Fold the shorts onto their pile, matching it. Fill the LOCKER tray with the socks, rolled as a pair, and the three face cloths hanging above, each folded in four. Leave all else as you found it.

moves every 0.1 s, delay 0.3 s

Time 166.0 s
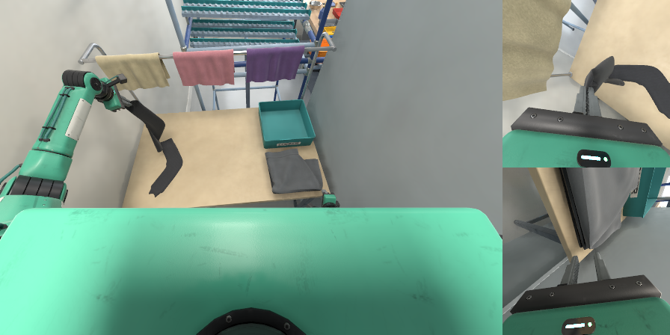C563 R592711319519565573495426567030e580642191 L360637403496585553532551420003e361605282 E500562

hold
hold
hold
hold
hold
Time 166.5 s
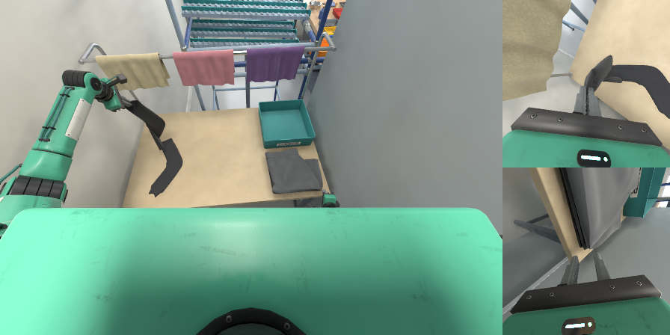C563 R592711319519565573495426567030e580642191 L360637403496585553532551420003e361605282 E500562

hold
hold
hold
hold
hold
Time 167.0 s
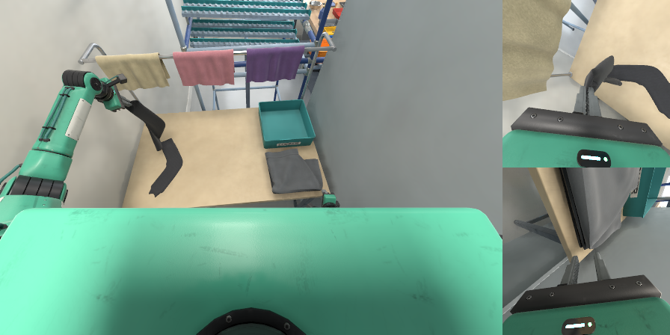C563 R592711319519565573495426567030e580642191 L360637403496585553532551420003e361605282 E500562

hold
hold
hold
hold
hold
